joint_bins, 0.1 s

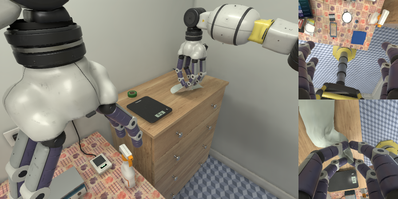R joints -66 147 66 46 -68 99 11, 885 -556 1070, -4 0 -100, -100 0 4, 0, tips 30 -10 235, 29 14 235, -29 8 236, -29 -15 235. L joints 109 23 -72 99 -68 111 11, 563 99 1182, 0 0 -100, 32 -95 0, 202, tips 29 117 235, 29 -117 234, -29 -117 234, -29 117 234. Torso joints 553. Camera 308 116 1485, 71 -47 -52, -57 -82 -2

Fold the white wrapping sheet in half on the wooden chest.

131 127 127 131 129 129 130 0 128 128 128 128 128 128 128 128 128 128 128 128 128 128 128 128 128 128 128 255 128 128 128 128 128 128 128 128 128 128 128 128 128
